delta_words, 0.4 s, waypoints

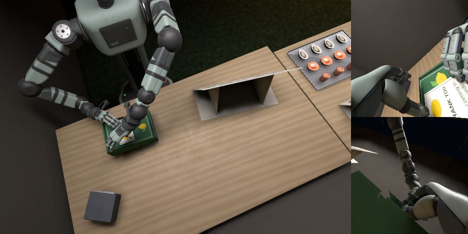R -335 855 304, 79 37 -48, 34 -93 -17, 0, tips 13 34 104, 18 44 105, 4 42 105, -10 39 102. L -311 824 211, -23 96 -18, 75 29 60, 70, tips 13 2 105, 18 -80 106, 4 -81 105, -11 -81 102. Base. Camera 1732, -6 93 36, 100 6 0

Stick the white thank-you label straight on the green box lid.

R right 0 tipaway 0t500509497i500496498m499497499r500498499 L left 9 down 7 near 6 cw 1 close 1t500499500i500501500m500500500r500501500 B500500500
